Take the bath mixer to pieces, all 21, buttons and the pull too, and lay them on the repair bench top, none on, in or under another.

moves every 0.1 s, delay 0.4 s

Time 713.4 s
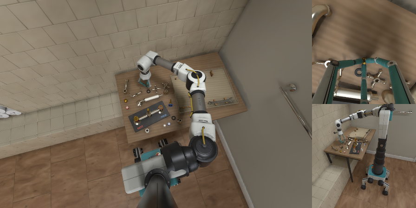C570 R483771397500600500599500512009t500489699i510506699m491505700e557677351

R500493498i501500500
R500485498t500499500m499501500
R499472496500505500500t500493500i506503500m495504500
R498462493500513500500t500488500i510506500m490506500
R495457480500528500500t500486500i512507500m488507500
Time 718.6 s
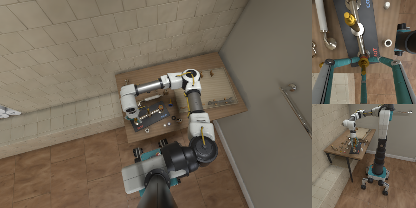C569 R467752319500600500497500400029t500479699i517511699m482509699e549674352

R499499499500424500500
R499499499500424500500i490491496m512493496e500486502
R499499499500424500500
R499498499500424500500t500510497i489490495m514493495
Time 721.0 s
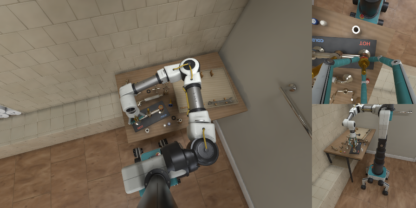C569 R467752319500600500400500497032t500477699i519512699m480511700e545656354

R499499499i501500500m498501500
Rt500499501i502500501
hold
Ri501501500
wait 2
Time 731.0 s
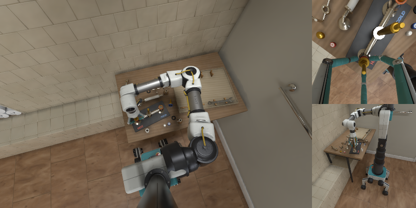C569 R467752319500600500526500403038t500475699i522513699m478512699e549671353

Rt500510498i487493496m513493496
Rt500509498i489494496m511494496
hold
Rm511493497
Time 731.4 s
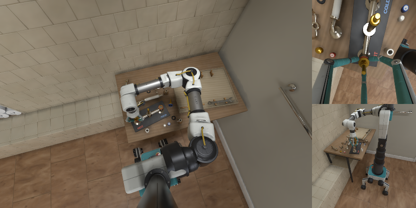C569 R467752319500600499511499401029t500479699i518510699m482511699e549672353

Ri490494497
hold
Rt500508498m512493496
Rt500509497i489494496
Ri489493496m512492495
R499499498501497500500i488493496m513492495
R499499498501477500500
R499499499500454500500t500510497
R499499499500436499500i487492495
R499499499500429499500
R499499499500427500500m514492495
R499499498500427500500t500511497i487491495m515491495e500487502
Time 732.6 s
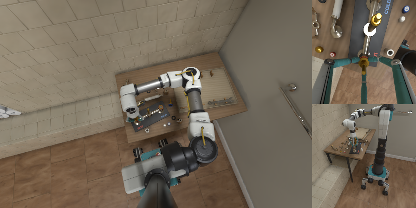C569 R467752319500600500524500403029t500479698i518510699m482510699e548671353

R499499498500427500500i486491495
R499499498500427500500
R499499498500427500500
R499499499500427500500
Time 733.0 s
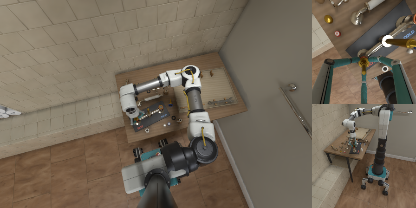C569 R467752320500600500586500449029t500479698i518511698m482510699e548668354

R499499499500426500500
R499499499500426500500
R499499499500426499500i487488495m516493494
R499499498500427499500e498489501
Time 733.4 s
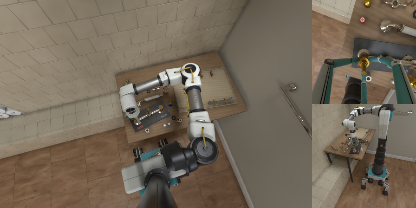C569 R467752319500600500595500530028t500479698i517512699m482510699e547664354

R499499498500427499500
R499499499499427500500
R500499499499427500500
R500499499499427500500
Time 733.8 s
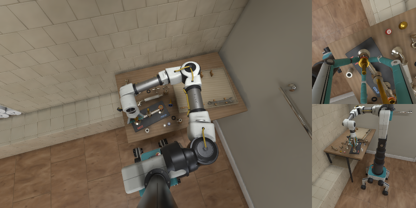C569 R467752319500600500541500591028t500479698i517511699m482510699e546661354

R500499498500427500500
R500499498500426500500
R500499498500426500500i486491495m516491495e499491500
R499499499500430499500t500508498i489493497m512493496
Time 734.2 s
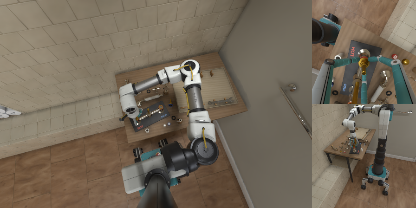C569 R467752319500600500460500591028t500479698i518510698m483511698e545658354

R499499499500450499500t500503499i496498499m504498499
Rt500499500i501500500m500501500
R500499499500490500500t500499500m499501500
Rt500498500i502500500m499501500
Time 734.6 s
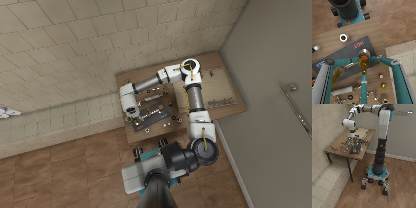C569 R467752319500600500405500531028t500479698i518510698m482511698e545656354

Rt500499500
Ri501500500
hold
hold
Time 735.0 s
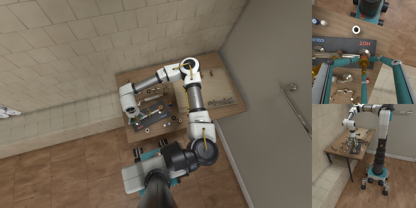C569 R467752319500600500400500497032t500477698i519511699m480512699e545655354

R499499499500524500500
R499499499500547500500
R499499499500566500500
R499499498501572500500
R499499498501573500500i501501500m499501500
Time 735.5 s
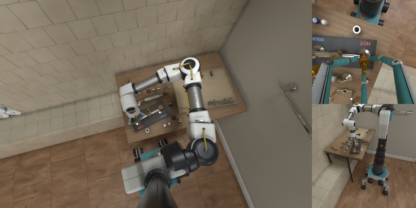C569 R467751319500600500400500501034t500476698i520511699m480512699e545655354

R500499498501573500500t500499500i502501500e503505500
R500499499500573500500
R500499499500573500500m499500500
R499500499500573500500t500499500
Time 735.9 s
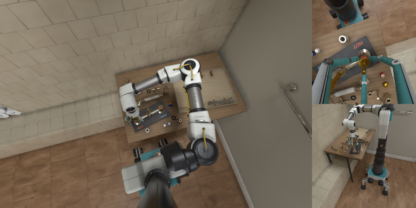C569 R467751319500600500430500571034t500476698i520512699m480512699e545658354

R499500499501573500500t500499501m498500501
R499499499501573500500t500499501
R499499499501574500500t500499501i501501501e505506500
R499499499500574500500
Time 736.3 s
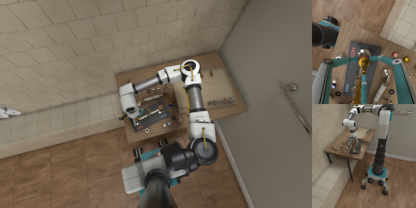C569 R467751319500600499506500600037t500475698i522512699m479513699e546660354

R500499499500573500500
R500499499501573500500
R500499498501573500500
R499499498501573500500
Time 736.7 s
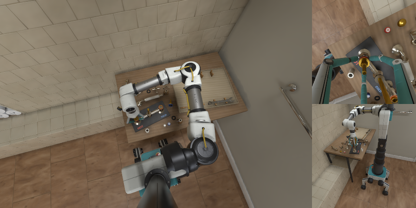C569 R467752319500600500579500562040t500474700i523513700m477513700e547662354

R499499499501573500500e504509499
R499499499500573500500
R499500499500574500500
R499499499500574500500
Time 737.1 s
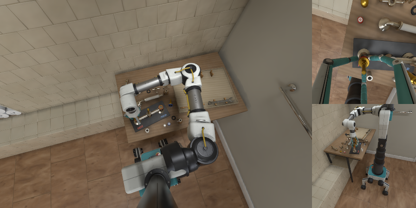C569 R467752319500600500598500483040t500474700i523513700m477513700e548666354

R500500499501570500500t500503500i497498500m503498500e503510498
R499499499501550500500t500505500i495497500m505497500
Rt500505500i495497500m505497500
Rt500504499i495497499m505497499
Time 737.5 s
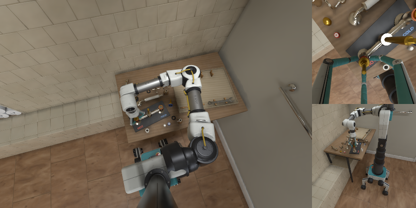C569 R467752319500600499552499415040t500474700i523513700m477513700e548670353

Rt500507497i490495496m509495496
Rt500511496i484492494m514492494
Rt500511497i484492494m514492495
Rt500511497m514492495
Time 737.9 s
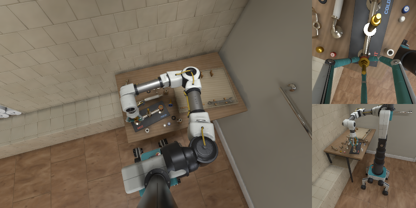C569 R467752320500600500512500401031t500478700i520511700m481511700e548671353

Rt500509498i487493496m511493497
Rt500508498i488493496m510494497
hold
R500499498500488500500
R500499499500466500500
R500499499500444500500
R499499499500432500500
R499498499500428500500i489493496m513496496
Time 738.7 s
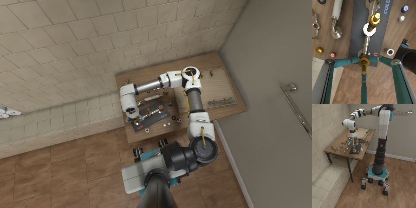C569 R467752319500600500512500401029t500479699i518511699m482510699e548671353

R499499499500427499500
R499499498500427499500e498487502
R499499498500427500500
R500498499500427500500
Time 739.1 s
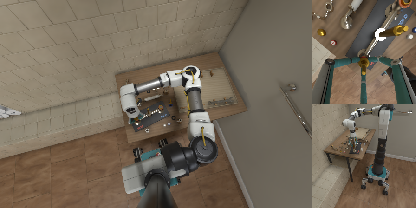C569 R467752320500600500566500425029t500479699i518511699m481509699e548669353

R500498499500426500500
R500499499500426500500
R499499499500426500500t500509498i488492496m513495496
R500499499500427500500
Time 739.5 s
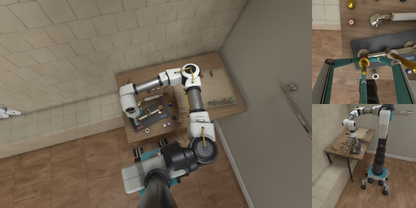C569 R467752319500600500600500499029t500480699i518511699m482510699e547665354

R499498499500427500500
R499499499500427499500e498490501
R499499499500426499500
R499499499500426500500
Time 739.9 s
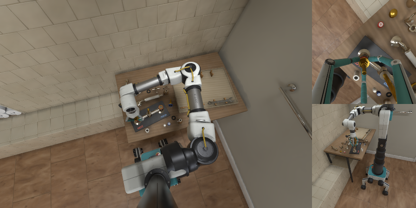C569 R467752319500600500567500574029t500480699i518511699m482510699e547662354

R499499499499427500500
R500498499499427500500
R499498499500427500500
R499497499500427500500e499490500
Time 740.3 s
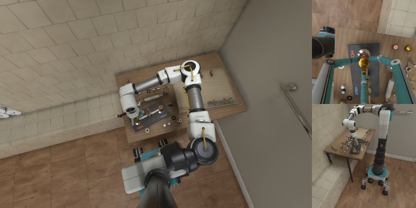C569 R467752319500600500490500599029t500480699i518510699m482510699e546659354

R499497499500427500500i486492495m514493495
R499496499500439500500t500511497i484491495m516492495
R499498498500461500500t500512496i482491494m517491494
hold
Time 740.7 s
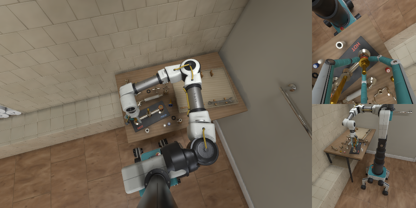C569 R467751319500600500419500559029t500480699i519510699m482511699e546657354

R500499499
hold
hold
R500498499
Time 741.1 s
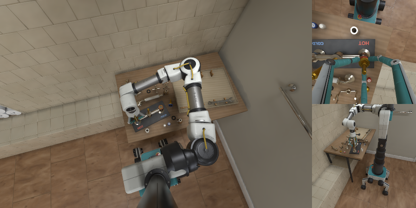C569 R467751319500600500400500499028t500480699i519510699m482511699e545655354

R499493499
R499487499500501500500
R498477500500508500500
R498472503500518500500
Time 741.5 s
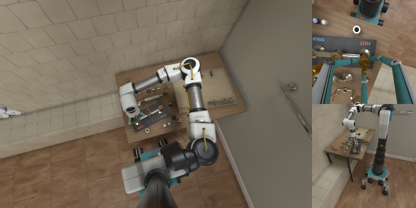C569 R467751319500600500400500497028t500480698i519510699m482511699e545655354

R494477510500536499500
R491488517500551499500
R487502525500562499500e497502500
R486513529501566500500
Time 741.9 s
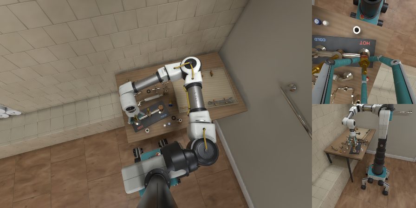C569 R467746320500600500400500502028t500480698i519510699m482511699e546652354

R485522531501567500500
R484528532501568500500
R484533532501568500500
R484537532501568500500
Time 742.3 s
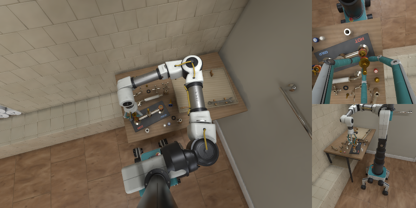C569 R464743326501600499417501555028t500480698i519510699m482511699e545651354

R486542530501568501500i481491494
R487544528502566501500
R490543521501557501500
R493537514501545500500e491522496
